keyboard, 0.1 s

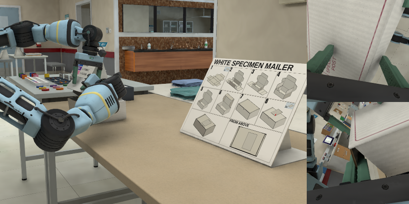R -273 190 1386, -65 12 75, 57 74 37, 2. L -289 180 1504, -15 98 -10, -82 -18 -54, 92. Base. Camera 331, 0 17 98, 100 0 0

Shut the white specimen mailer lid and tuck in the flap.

R> x2 L> x1
